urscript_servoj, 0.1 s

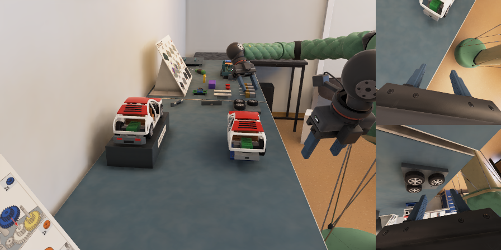R joints 71 55 -73 115 -56 83 -76, 596 -153 937, -48 52 -71, -74 -68 0, 57. L joints 100 124 -87 129 114 -88 -54, 337 632 1025, 22 -38 -90, -87 -50 0, 60. Torso joints 599. Camera 418 1312 1336, 29 -88 -38, -95 -32 1
servoj([1.2364, 0.9577, -1.2788, 2.0031, -0.9830, 1.4488, -1.3196]) # right
rq_move(123) # right
servoj([1.7504, 2.1708, -1.5125, 2.2455, 1.9910, -1.5287, -0.9356]) # left
rq_move(117) # left
set_torso([0.599])

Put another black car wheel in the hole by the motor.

servoj([1.2113, 0.9526, -1.2880, 2.0112, -1.0070, 1.4287, -1.3227]) # right
